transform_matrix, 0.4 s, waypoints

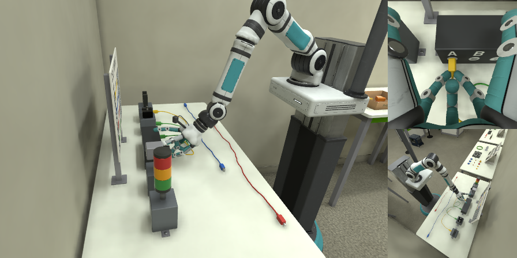R 697 127 50, 69 0 -72, -58 -59 -56, 84, tips 0 -119 127, 111 -36 130, 7 8 147, 12 -17 93, -8 -4 147. Base. Camera 838 958 597, -24 -86 -46, -97 24 5
matrix: 0.423 -0.583 0.694 0.697 -0.808 -0.589 -0.002 0.127 0.410 -0.560 -0.720 0.050; gripper: 0.084; thumb: 0.000 -0.119 0.127; index: 0.111 -0.036 0.130; middle: 0.007 0.008 0.147; ring: 0.012 -0.017 0.093; little: -0.008 -0.004 0.147
base: 0.000 0.000 0.000

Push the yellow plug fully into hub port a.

matrix: 0.416 -0.574 0.706 0.709 -0.809 -0.588 -0.001 0.127 0.416 -0.570 -0.708 0.056; gripper: 0.070; thumb: 0.000 -0.118 0.127; index: 0.112 -0.036 0.129; middle: -0.001 0.001 0.143; ring: 0.012 -0.017 0.094; little: -0.002 0.001 0.143
